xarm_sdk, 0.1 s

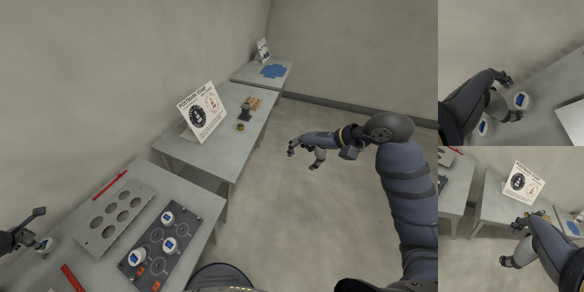R 440 -301 325, 0 0 -100, 83 56 0, 62, tips 15 8 124, 24 85 125, 6 85 125, -10 40 66, -22 39 59. L 284 683 75, -3 3 -100, -43 -90 -2, 64, tips 15 -7 124, 24 -86 125, 6 -86 125, -10 -40 66, -22 -39 59. Base. Camera 131 -3 718, 70 -3 -71, -4 -100 0
right.set_servo_cartesian([439.9, -300.7, 324.6, 179.9, 0.0, 124.2])
right.set_gripper_position(545)
right.move_thumb(15.3, 8.4, 124.2)
right.move_index(24.2, 84.7, 125.1)
right.move_middle(6.3, 85.3, 125.3)
right.move_ring(-9.9, 39.9, 65.9)
right.move_little(-21.6, 39.0, 59.4)
left.set_servo_cartesian([283.8, 683.3, 74.9, -179.0, 2.4, -25.3])
left.set_gripper_position(570)
left.move_thumb(14.8, -7.0, 124.4)
left.move_index(24.0, -86.5, 125.3)
left.move_middle(6.0, -86.3, 125.5)
left.move_ring(-10.0, -40.5, 65.9)
left.move_little(-21.5, -39.0, 59.5)
base.move(0.0, 0.0, 0.0)

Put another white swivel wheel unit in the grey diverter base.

right.set_servo_cartesian([440.0, -300.9, 324.5, 179.9, 0.0, 124.2])
right.set_gripper_position(548)
right.move_thumb(15.3, 8.7, 124.2)
right.move_index(24.2, 84.8, 125.1)
right.move_middle(6.3, 85.5, 125.3)
right.move_ring(-9.9, 39.9, 65.8)
right.move_little(-21.4, 38.9, 59.4)
left.set_servo_cartesian([283.6, 683.6, 74.9, -178.1, 8.5, -32.7])
left.move_thumb(14.9, -7.0, 124.4)
left.move_index(24.0, -86.7, 125.3)
left.move_middle(6.0, -85.6, 125.5)
left.move_ring(-10.1, -40.5, 65.4)
left.move_little(-21.3, -38.9, 59.5)
